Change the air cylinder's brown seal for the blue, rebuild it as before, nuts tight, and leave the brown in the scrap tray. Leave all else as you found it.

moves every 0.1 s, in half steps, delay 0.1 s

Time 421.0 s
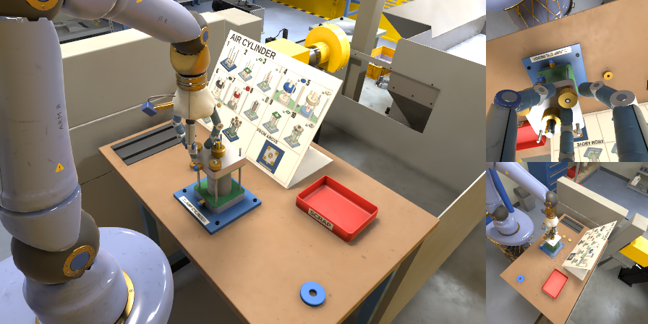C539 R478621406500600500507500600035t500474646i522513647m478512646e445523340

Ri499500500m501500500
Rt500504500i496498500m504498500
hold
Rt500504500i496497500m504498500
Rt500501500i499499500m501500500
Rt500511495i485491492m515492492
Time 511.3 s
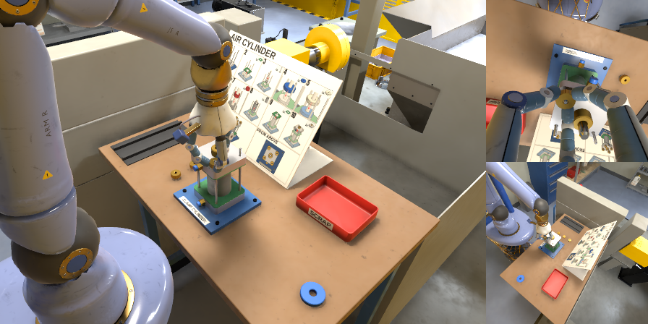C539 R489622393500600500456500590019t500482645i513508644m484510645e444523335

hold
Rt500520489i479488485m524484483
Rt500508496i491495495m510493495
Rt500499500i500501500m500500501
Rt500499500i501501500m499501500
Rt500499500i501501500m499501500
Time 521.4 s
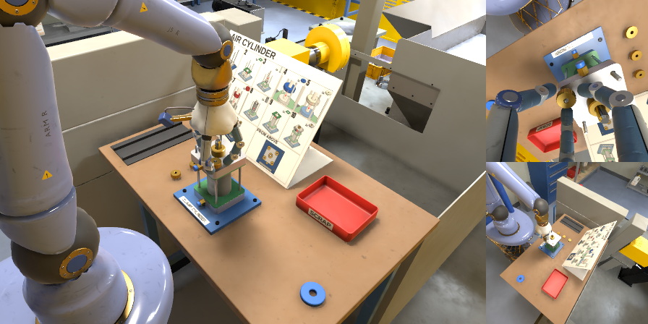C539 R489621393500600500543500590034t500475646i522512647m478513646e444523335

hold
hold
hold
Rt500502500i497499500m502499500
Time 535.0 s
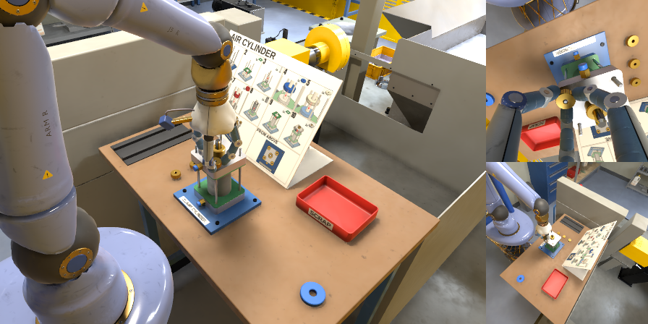C539 R489621393500600500498500600020t500481646i514508645m483509645e444523335

R500498502500426500500t500520489i479487486m525486484
R502498502500462500500t500519490i480488487m523486485
R502498502500488500500
Ri481489487m521486486
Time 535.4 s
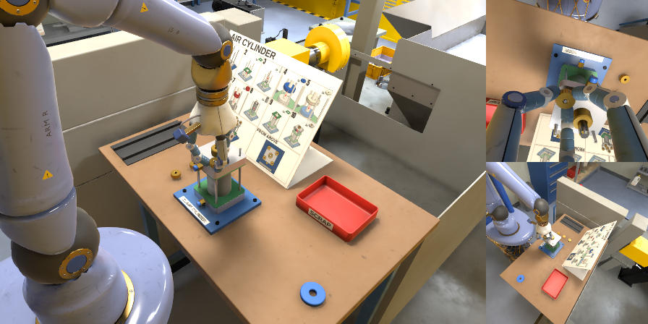C539 R489622393500600500456500590020t500481646i514508645m484509645e445523336

hold
R500500500500500500500
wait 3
Rt500513494i487492492m515490491
Rt500504498i496497498m505497498
Rt500499500i501500500m499500500
Rt500499500i501501500m499501500
Rt500499500i501501500m499501500
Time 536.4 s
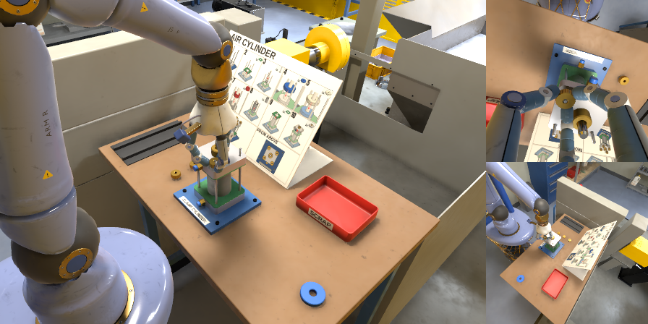C539 R489621393500600500456500590025t500479646i516509645m482511646e444523335

Rt500498500i501501500m499501500
Rt500497500i502501500m497501500
Rm498501500
Ri503502500m498501500
Rt500499500i504502501m498501500
R500500500500510500500t500499500i504502501
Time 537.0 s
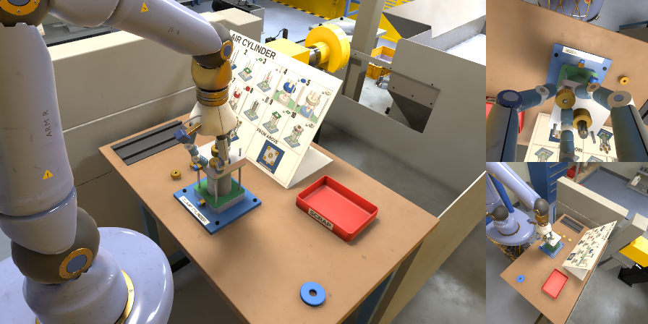C539 R489622393500600500456500590031t500476646i519511645m479512646e445523336

R500498500500544500500t500499500i503502501
R502498502500576500500m499501501
R502498500500592500500
R500498500500594500500
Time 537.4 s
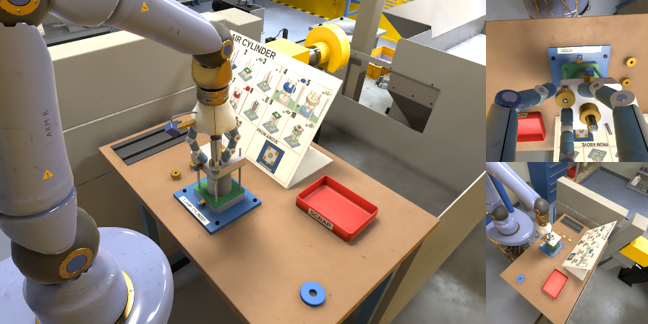C539 R489621393500600500503500600035t500475646i522513646m478513647e445523336

R500500498500592500500
R500500498500580500500
R500500500500546500500
R500500500500514500500
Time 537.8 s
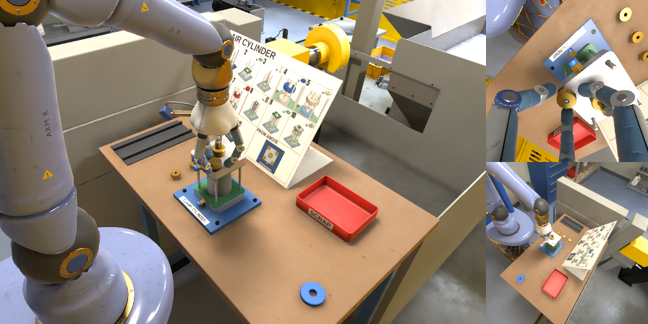C539 R489621393500600500555500583035t500475646i522513646m477513647e444523336

R500500500500502500500
hold
hold
Rt500503501i498499501m503498500
Rt500504501i497498501m505497500
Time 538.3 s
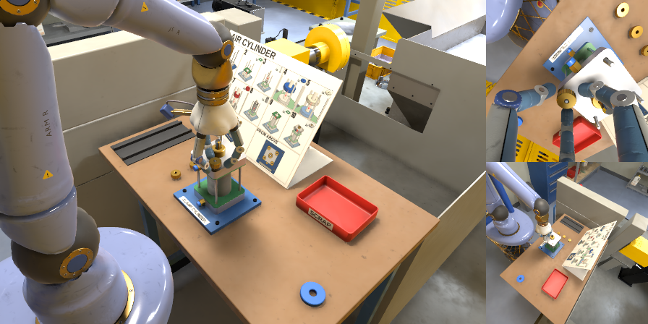C539 R489621393500600500556500583034t500475647i522513646m478513647e445523336

Rt500505500i496498500
Rt500502499i498499499m502499499
Rt500511496i487493494m512493494
Rt500518492i479488488m521487488
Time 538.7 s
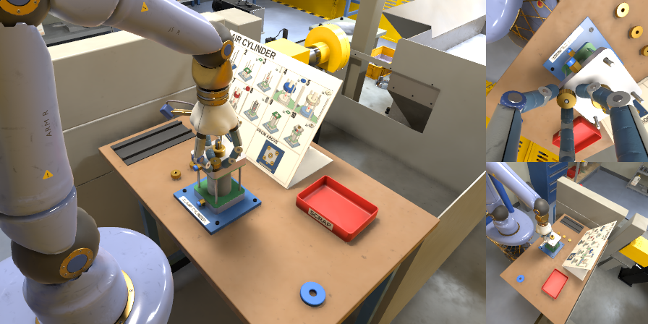C539 R489621393500600500556500583023t500480646i516510645m483510646e445523336

R500500500500492500500t500518491i480488488m522487487
R502498500500458500500t500516492i483489490m520488488
R502498500500424500500t500515493i485491492m518489490
R500498500502408500500t500514493
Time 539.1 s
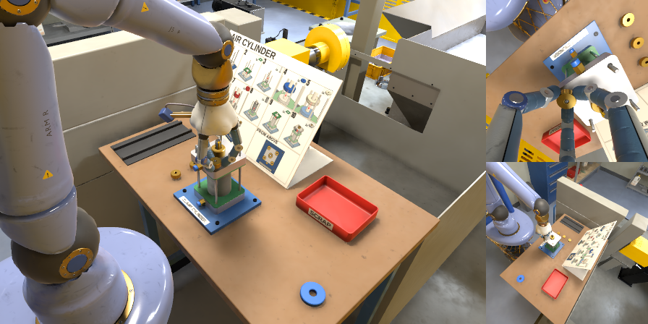C539 R489621393500600500529500596020t500482646i515508645m485510646e445523336

R500500500500406500500t500515492i483491490m518487489
R500500502500408500500t500516492i481491489m519486488
R500500502500420500500
R500498500500452500500i482491490m518487489
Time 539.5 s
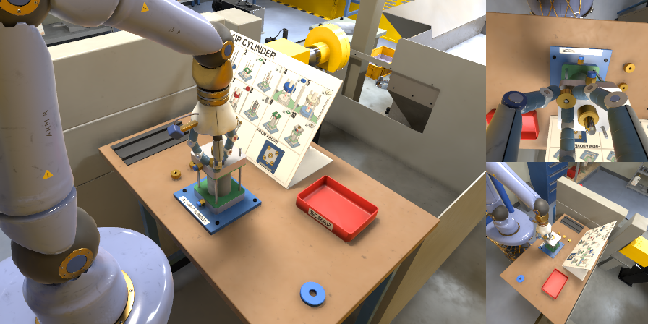C539 R489621393500600500462500593020t500481646i515508645m485510645e445523336

hold
R500500502t500514493i485493492m515488491
Rt500511495i488495494m512490493
Rt500508497i492497497m508493496
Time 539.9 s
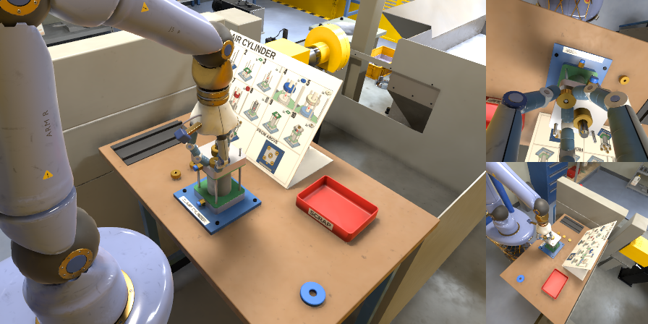C539 R489621393500600500456500590020t500481646i515508645m484509646e445523336

Rt500503499i497499499m503498499
Rt500500499i501500500m500501500
Rt500499500i501501500m499501500
Rt500499499i501501499m499501499
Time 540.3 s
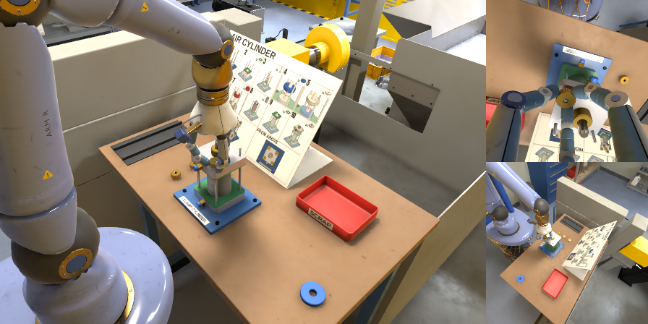C539 R489621393500600500456500590024t500479646i517509645m483510646e445523336

Rt500499500i501501500m498501500
Rt500497500i503502500m497502500
Rt500497500
hold
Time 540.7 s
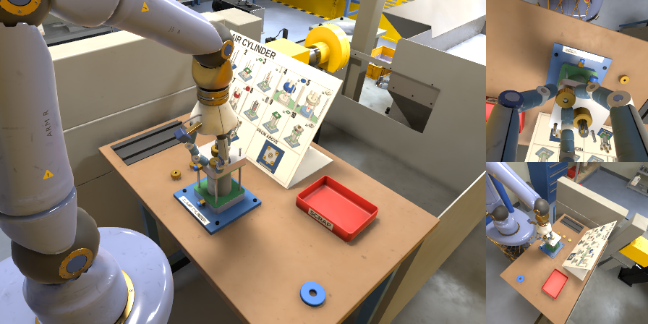C539 R489621393500600500456500590030t500476646i519510645m480512646e445523336

Ri502502501m498501500
R500500500500508500500i502502501
R500498498500542500500
R500498498500576500500t500499500m499500500
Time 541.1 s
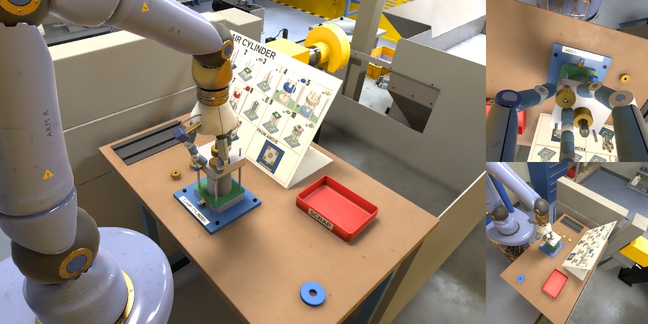C539 R489621393500600500469500595034t500475646i521512646m479513646e445523336

R500500500500590500500i501501500
R502502502500594500500
R502500500500592500500
R500500500500580500500
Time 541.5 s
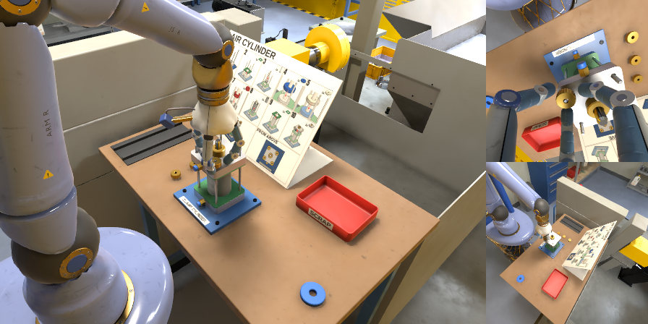C539 R489621393500600500538500593035t500474646i522513646m478513646e445523336

R500500500500546500500
R500500500500516500500
hold
hold
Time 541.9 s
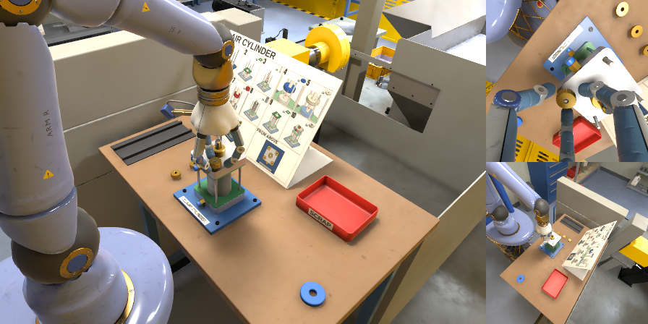C539 R489621393500600500557500582035t500474646i522513646m478513646e445523336

Rt500502500i498499500m502499500
Rt500504500i497498500m503498500
hold
Rt500504500i497498500m503498500
Rt500499500i500499500m499500500
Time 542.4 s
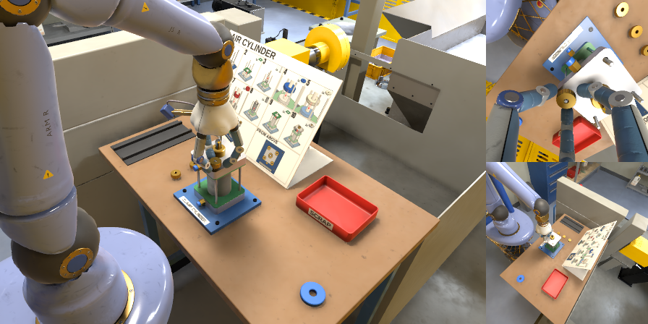C539 R489621393500600500556500583028t500478646i519511646m481511646e445523336

Rt500510496i487492494m513493494
Rt500524488i471484481m528484481
Rt500534477i461478465m539477465
R500500500500490500500t500535476i462478463m539478463
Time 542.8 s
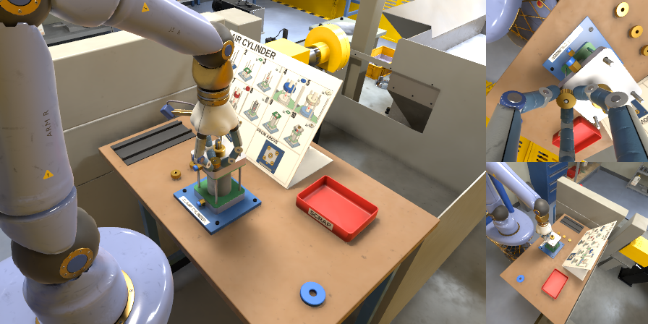C539 R489622393500600500556500583019t500481645i514509644m485508644e445523336

R500498500500458500500t500532478i464478467m537479467
R500498500500426500500t500530480i466478469m535480470
R500498500500410500500t500529481i467478471m534481471
R500498502500406500500t500528482i468478472m534481473
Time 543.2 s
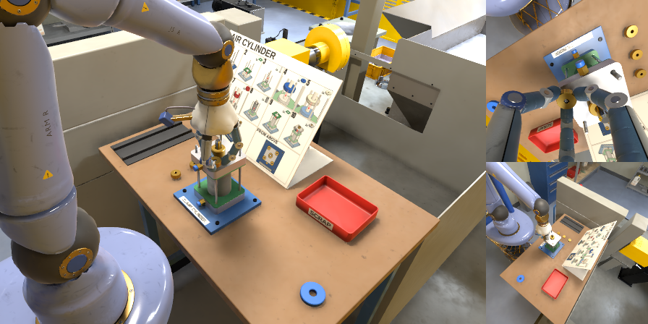C539 R489621393500600500511500599019t500482645i514510644m485508644e445523336

R500498502500408500500m533481473
R500498500500418500500
R500498500500452500500
hold
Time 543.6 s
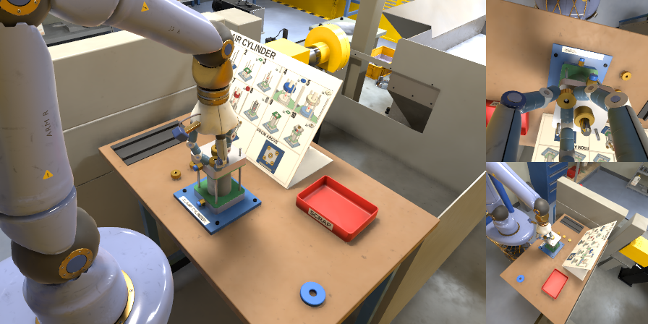C539 R489621393500600500457500590019t500482645i515509644m485508644e445523336

Ri468479473m532482474
hold
Rt500521489i476484483m524486484
Rt500506497i492495496m508495496
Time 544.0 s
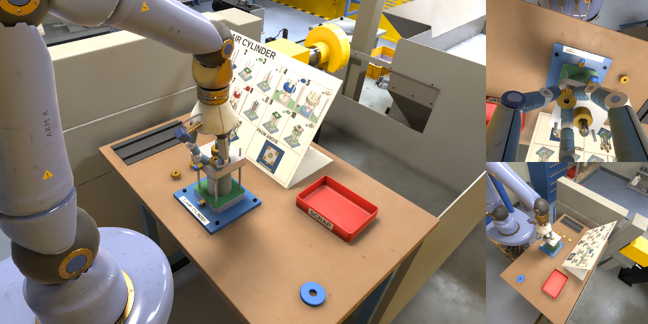C539 R489621393500600500456500590019t500482645i515509645m486509644e445523336

Rt500499500i499500500m499500500
Rt500499500i500501500
Rt500499500i501501500m499501500
Rt500499499i501501499m499501499
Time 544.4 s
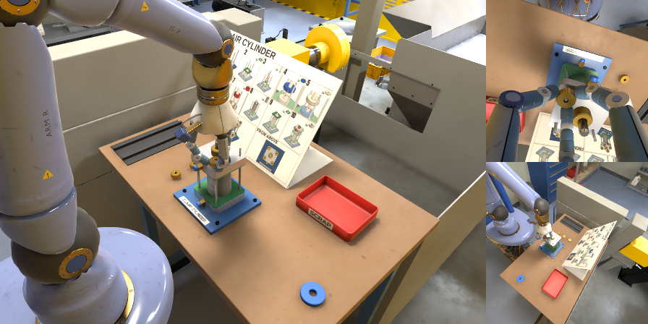C539 R489621393500600500456500590024t500479646i517510646m483510645e445523336

Rt500499499
R500500500i501500499
R500500500500508500500
R500500500500542500500
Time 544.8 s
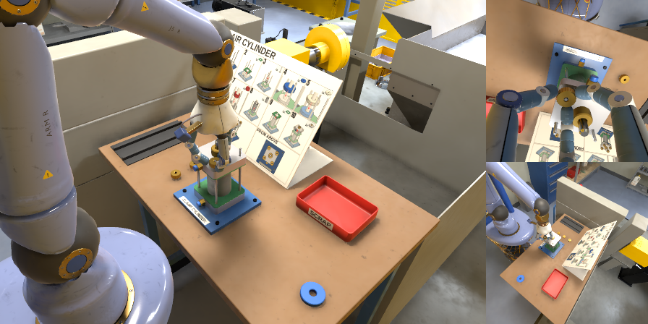C539 R489621393500600500459500591026t500478645i518511644m482510644e445523336

R500500500500576500500
R500500500500590500500
R500500500500594500500
R498500500500592500500
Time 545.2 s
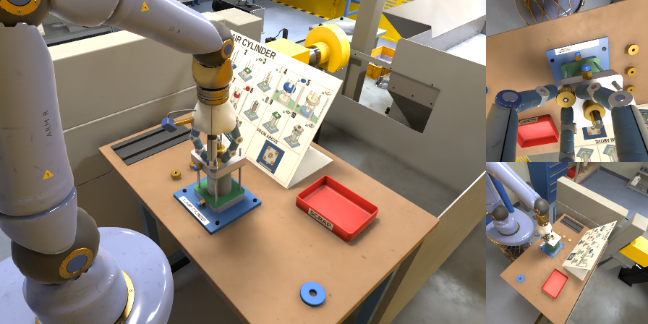C539 R489621393500600500521500598026t500478645i518511644m482510644e445523336

R498500500500580500500
R500498500500546500500
R500498500500516500500
hold
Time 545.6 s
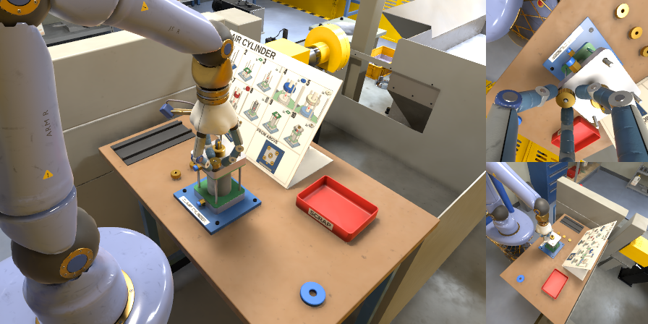C539 R489621393500600500557500582027t500478645i518511644m482511644e444523336

hold
Rt500499502i502501502m496502502
Rt500501502i500500502
R500500500500490500500m496502502
R500500500500458500500t500504500i497498501
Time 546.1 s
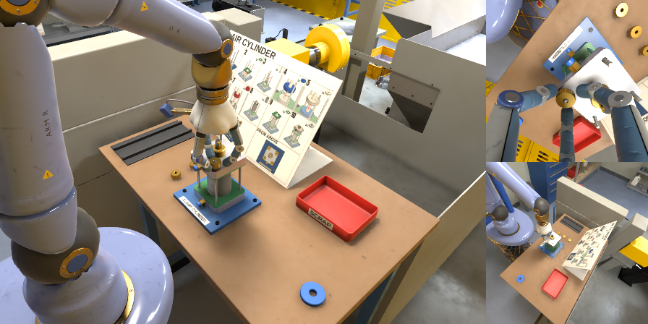C539 R489621393500600500554500584030t500478647i519511646m479512646e444523336

R500498500500424500500t500515493i482489490m519489491
R500498500500408500500t500529483i466480474m536479475
R502498500500406500500t500535475i462478462m540477464
R502498500500408500500t500532478i465480468m537480469
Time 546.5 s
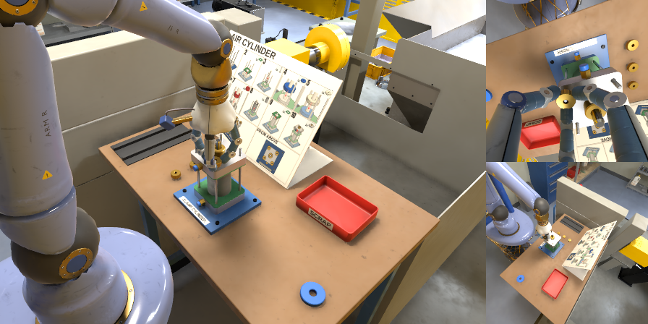C539 R489621393500600500493500600019t500482645i514507644m483509644e444523335

R502498502500420500500t500530480i466482471m535481472
R502498502500454500500t500529481i466483472m534481473
Rt500528482
hold
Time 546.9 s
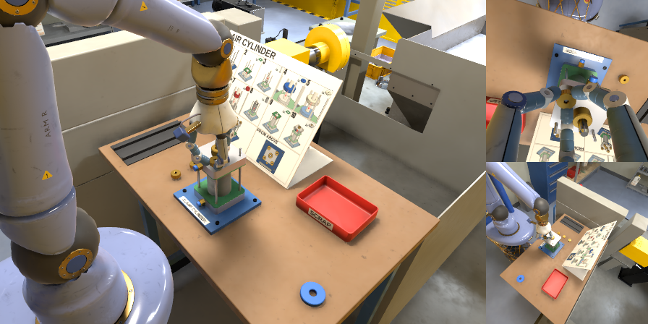C539 R489621393500600500456500590019t500482645i515506644m484509644e444523335

hold
R500488502i466484473m533481474
R500476502502500500500
R500468502
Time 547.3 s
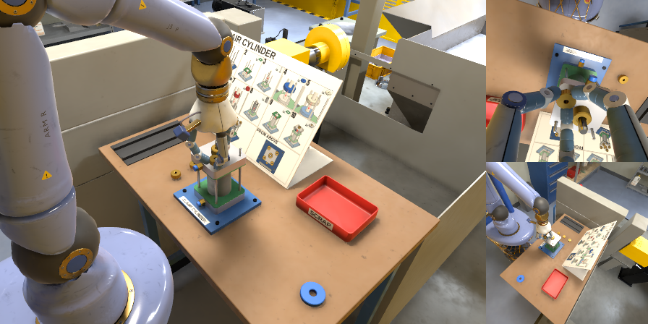C539 R489618393500600500456500590019t500482645i514507644m483509644e443522334

R502464502
R498462504
R491464507
R474474513498504500500
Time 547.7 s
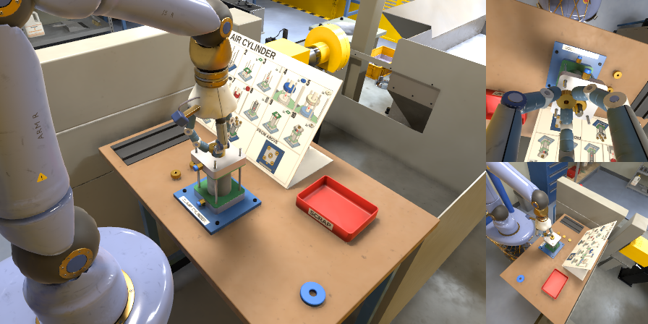C539 R488610394500600500456500590019t500483644i514508644m483509645e441522332

R460486520498506500500i468483473m535481473
R451494525500506500500
R449500527500506500500
R447500527500508502500
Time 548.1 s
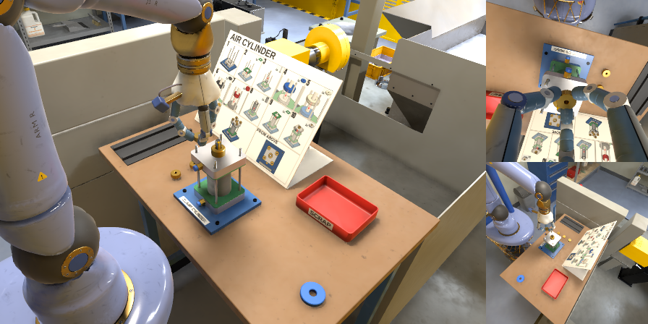C539 R478609399501600500460501592019t500483644i514508644m483509645e440522332

R443500526502508502500
R441500528502508500500
R440500530500508500500
R442500534500508502500
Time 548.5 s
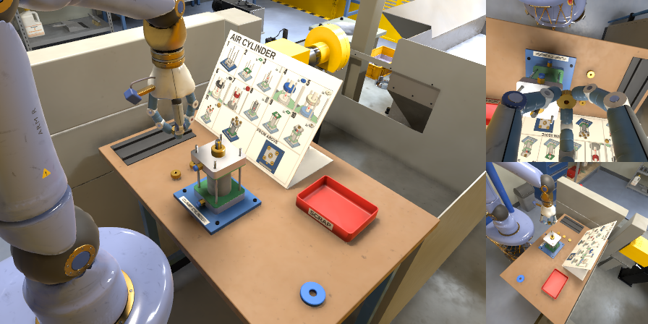C539 R465609405501600500466500594019t500483644i514507644m483509645e439522332

R446504534500508502500t500527483i467483473m535481472
R446512532500508500500
R449520529502508500500
R459536524502508502500
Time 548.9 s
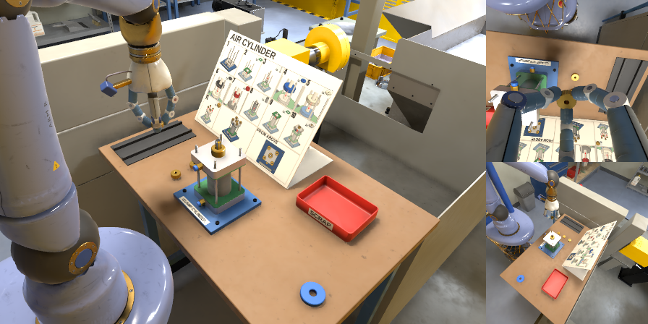C539 R453612413501600500472501596019t500483644i514507644m483509645e440523337

R470550517502508502500
R481560508502508500500
R490564499500508500500
R498562498500508500500
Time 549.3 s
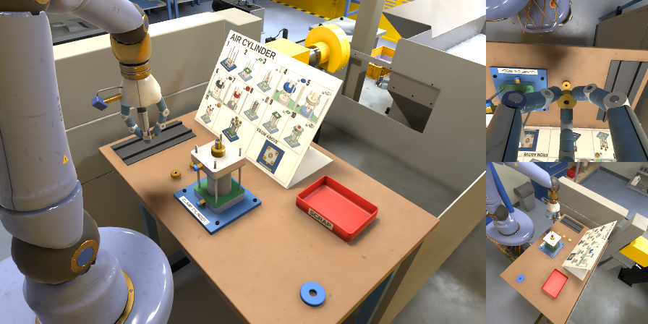C539 R448624415500600499478501598019t500483644i514507644m483509645e442524344

R502558500502506500500
R500558500
R498558498i468483474m535482472
R498556500
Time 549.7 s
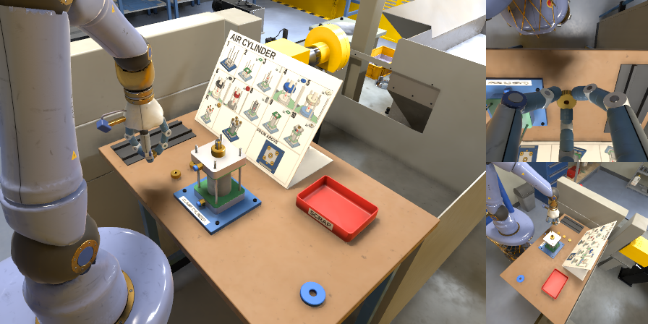C539 R448638415500600500481500598019t500483644i514507644m483509645e445526350

R500554500
R500548500
R500542500t500526484
R500536500
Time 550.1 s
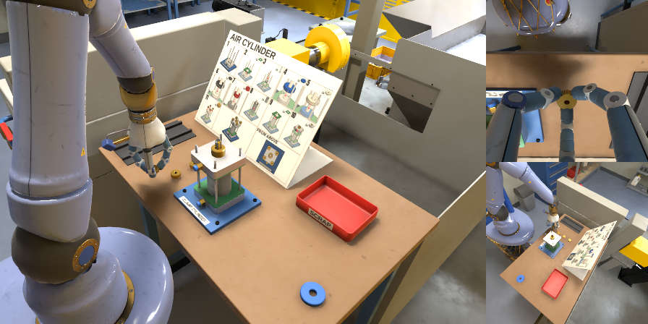C539 R448649415500600500481500598019t500483644i514507644m483510645e448528358

R500532498500500500500
R500528498
R502522500
R502512500i467484475
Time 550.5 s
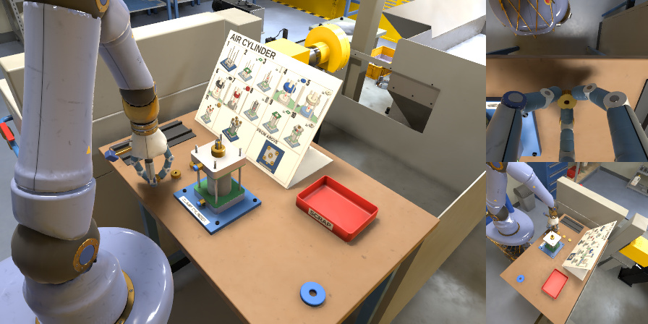C539 R448655415500600500481500598019t500483644i514507644m483510645e449531362

R500504500
hold
Rt501525485
hold
R500502500t501524485i468485475m534481473
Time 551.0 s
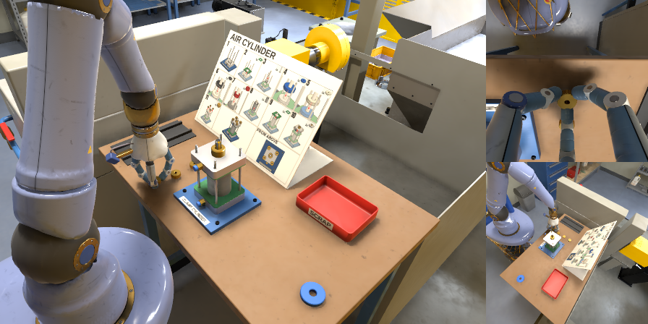C539 R449656415500600500481500598019t500483644i515507645m483510645e449531363

R500506500t501524485
R502508502t501524486
R502508502t501524486m534482473
R500506502t501524486
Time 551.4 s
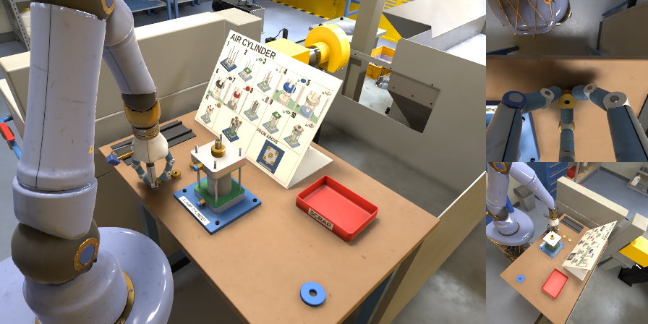C539 R449658415500600500481500598019t500483644i514508644m483510645e450532364

R500506500
R500506500
R500504498
R500498500
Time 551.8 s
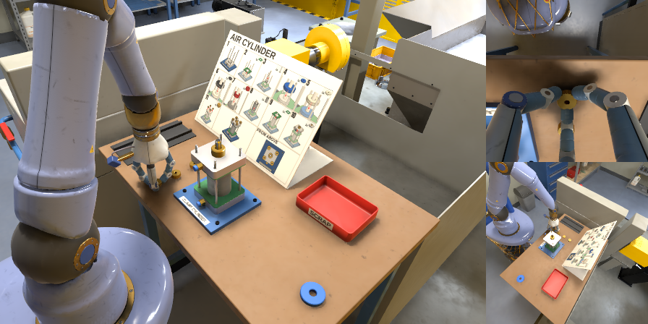C539 R449659415500600500481500598019t500483644i514508644m483510644e450532365

hold
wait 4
Rt501515492i479491487m523488486
Rt500503499i496498498m504498498
Rt500499500i501500500m499500500
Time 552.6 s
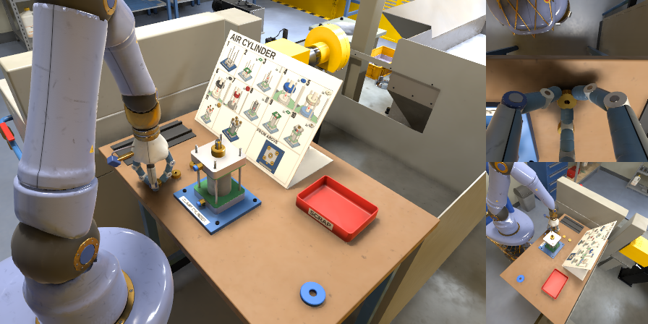C539 R449658415500600500481500598020t500483645i515508645m483510645e450532365

Rt500499500i501500500m499500500
Rt500499500i501501500m499500500
Rt500498500i501501500m499501500
Rt500493500i507504500m495503500
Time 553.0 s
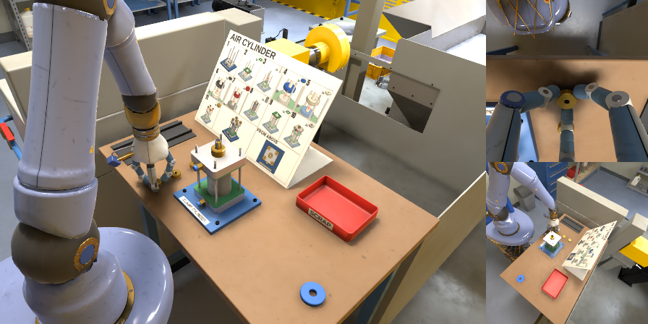C539 R449658415500600500481500598025t500480645i517509645m480511645e450532365

Rt500492501i508505501m494504501
Rm495503501
Rt500497501m498501501
Rt500498501
